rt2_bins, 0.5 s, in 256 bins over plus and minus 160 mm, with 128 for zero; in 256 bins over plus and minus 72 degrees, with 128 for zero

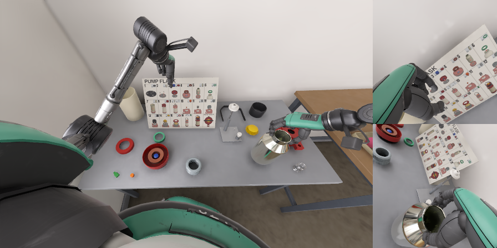R 470 -236 918, 1 -1 -100, 41 91 0, 51, tips 15 14 125, 24 80 125, 6 80 125, -10 42 57, -22 41 52. L 518 240 1043, -1 0 -100, -96 -27 1, 12, tips 15 -28 125, 15 -66 125, 6 -44 74, -10 -40 66, -22 -39 59. Base. Head 19 48. Camera 106 25 1344, 57 22 -79, 32 -95 -2

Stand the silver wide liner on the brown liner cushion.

0 121 150 137 128 128 128 159 128 128 128 128 128 128 128 128 128 128 128 128 128 128 128 128 144 139 128 128 128 223 128 128 128 128 128 128 128 128 128 128 128 128 128 128 128 128 128 128 128 128
